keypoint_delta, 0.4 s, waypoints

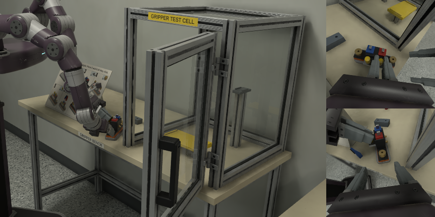R -236 650 1584, 19 62 76, 97 0 -24, 76. L -232 625 1699, 76 63 -13, -16 0 -99, 14. Base. Camera 711, 1 32 95, 100 -4 0

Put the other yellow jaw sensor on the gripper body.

R500499501496502500504502498 L500503500502500514498500487 B500500500
